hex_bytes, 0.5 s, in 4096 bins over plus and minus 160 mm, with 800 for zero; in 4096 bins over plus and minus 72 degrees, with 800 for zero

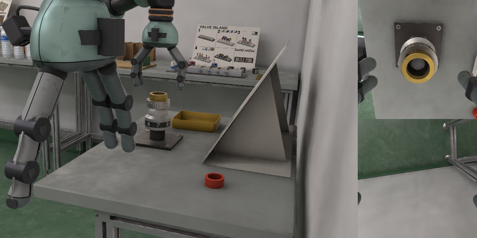R -90 137 340, 0 100 0, 39 0 92, 126, tips 0 -75 146, 12 74 147, -12 74 147. L -43 163 937, 0 100 0, 95 0 -32, 93, tips 0 56 146, 12 -54 147, -12 -54 147. Base. Camera 1170, 1 27 96, 100 -4 0

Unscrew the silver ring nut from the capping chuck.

8008008008008008000008008008008008008008008008007EC8088D58038008425628007A57FD80083B8008008437FF800800800
